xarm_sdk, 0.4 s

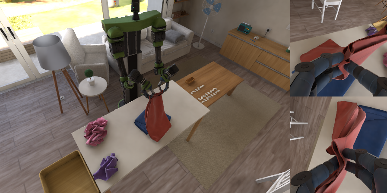R 584 -173 1169, 37 22 -90, -70 -58 -42, 0, tips 0 -2 144, 12 14 145, -12 14 146. L 559 -28 1146, 61 -51 -61, -45 -85 27, 0, tips 0 16 143, 12 0 145, -12 2 145. Base. Camera 1282 -689 2140, -56 36 -75, 50 87 5
right.set_servo_cartesian([583.9, -173.4, 1169.2, -155.0, -3.4, -52.0])
right.set_gripper_position(0)
right.move_thumb(0.0, -1.5, 143.7)
right.move_index(11.5, 14.0, 145.0)
right.move_middle(-11.5, 13.6, 145.7)
left.set_servo_cartesian([558.9, -28.1, 1145.6, 156.3, -48.1, -9.4])
left.set_gripper_position(0)
left.move_thumb(0.0, 15.9, 143.4)
left.move_index(11.5, -0.2, 145.2)
left.move_middle(-11.5, 1.5, 145.5)
base.move(0.0, 0.0, 0.0)

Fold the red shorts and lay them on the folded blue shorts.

right.set_servo_cartesian([548.9, -179.9, 1152.5, -156.5, -2.7, -51.2])
right.set_gripper_position(1)
right.move_thumb(0.0, 25.3, 123.6)
right.move_index(11.5, -8.6, 134.4)
right.move_middle(-11.5, -10.1, 134.2)
left.set_servo_cartesian([525.3, -33.4, 1128.8, 156.4, -48.0, -9.5])
left.move_thumb(0.0, -13.1, 127.1)
left.move_index(11.5, 21.5, 131.6)
left.move_middle(-11.5, 24.7, 130.3)
base.move(-0.1, 0.1, 0.0)
